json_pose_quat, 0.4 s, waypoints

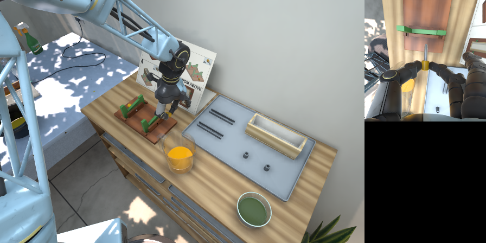R 539 -324 139, 5 12 -99, 62 -78 -6, 12, tips 0 -19 175, 30 95 176, 0 17 178, -30 95 176. Base. Camera -10 -265 756, 62 -13 -78, -25 -97 -4
{"arm": {"position": [0.539, -0.324, 0.139], "rotation": [0.049, -0.943, -0.327, -0.045], "gripper": 0.012, "thumb": [0.000, -0.019, 0.175], "index": [0.030, 0.095, 0.176], "middle": [0.000, 0.017, 0.178], "ring": [-0.030, 0.095, 0.176]}, "base": [0.000, 0.000, 0.000]}

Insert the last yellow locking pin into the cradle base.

{"arm": {"position": [0.536, -0.312, 0.080], "rotation": [0.060, -0.947, -0.301, -0.092], "gripper": 0.000, "thumb": [0.000, -0.002, 0.168], "middle": [0.000, -0.011, 0.164], "ring": [-0.030, 0.095, 0.177]}}
